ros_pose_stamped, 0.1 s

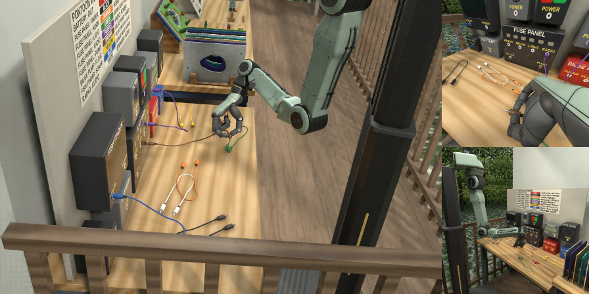R 390 -113 98, -36 36 -86, 89 40 -20, 0, tips 22 42 129, 25 68 131, 8 54 76, -14 52 67. Base. Camera 80 1264 964, 20 -82 -54, -96 -28 6
pose: {position: {x: 0.3900, y: -0.1130, z: 0.0985}, orientation: {x: -0.545, y: -0.795, z: -0.051, w: 0.260}}
gripper: {position: 0.0000}
thumb: {thumb_x: 0.0221, thumb_y: 0.0417, thumb_z: 0.1287}
index: {index_x: 0.0249, index_y: 0.0676, index_z: 0.1312}
middle: {middle_x: 0.0080, middle_y: 0.0537, middle_z: 0.0760}
ring: {ring_x: -0.0138, ring_y: 0.0521, ring_z: 0.0670}
base: {forward: 0.0000, left: 0.0000, turn_left: 0.000}

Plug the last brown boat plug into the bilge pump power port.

pose: {position: {x: 0.4282, y: -0.1585, z: 0.1105}, orientation: {x: -0.643, y: -0.715, z: -0.055, w: 0.270}}
thumb: {thumb_x: 0.0233, thumb_y: 0.0497, thumb_z: 0.1251}
index: {index_x: 0.0261, index_y: 0.0591, index_z: 0.1265}
middle: {middle_x: 0.0080, middle_y: 0.0532, middle_z: 0.0764}
ring: {ring_x: -0.0138, ring_y: 0.0514, ring_z: 0.0673}
base: {forward: 0.0001, left: 0.0000, turn_left: 0.000}
